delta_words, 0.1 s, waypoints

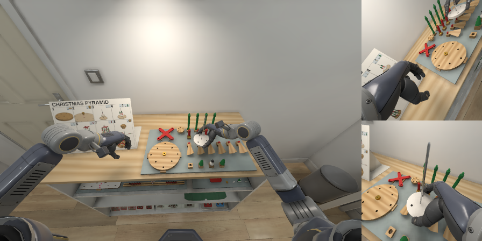R 112 497 401, -52 85 -9, -16 0 99, 76, tips 15 5 124, 23 96 127, 5 95 125, -11 43 56, -22 42 51. L -262 467 310, 0 100 0, -44 0 -90, 40, tips 15 -19 124, 24 -74 125, 6 -74 125, -10 -40 66, -21 -39 59. Base. Camera 619, 0 67 74, 100 0 0

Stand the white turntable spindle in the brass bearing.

R left 60 near 10 cw 1 close 14t499524498i499494501m502483498r500500500l500500500 L up 1 near 1 close 1t500500500i500501500m500502500r500500500l500500500 B500500500
